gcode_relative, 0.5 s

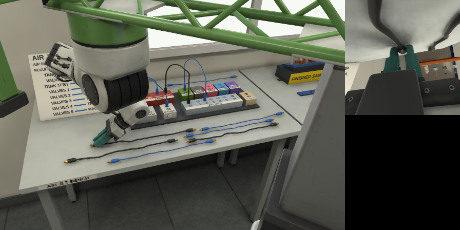R 649 -219 21, 57 54 -62, -69 73 0, 15. Base. Camera -5 390 755, 37 -73 -57, -88 -47 2

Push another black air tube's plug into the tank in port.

G91 G1 X3.5 Y-4.0 Z22.5 A-5.2 B5.5 C-0.2 S0.2
